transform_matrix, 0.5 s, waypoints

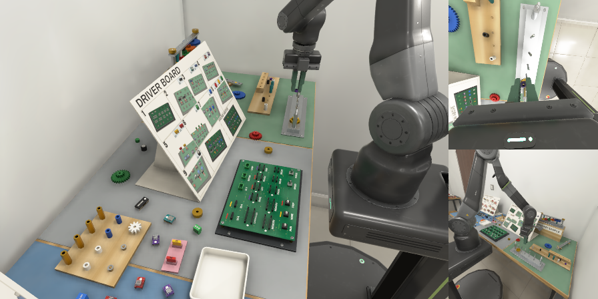R 299 -341 924, 0 0 -100, -98 -19 0, 11. Camera 305 602 1372, 20 -76 -62, -97 -26 1
matrix: 0.190 -0.982 0.002 0.299 -0.982 -0.190 -0.001 -0.341 0.002 -0.002 -1.000 0.924; gripper: 0.011

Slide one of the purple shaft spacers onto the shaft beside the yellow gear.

matrix: 0.003 -1.000 0.001 0.286 -1.000 -0.003 0.001 -0.327 -0.001 -0.001 -1.000 0.898; gripper: 0.000
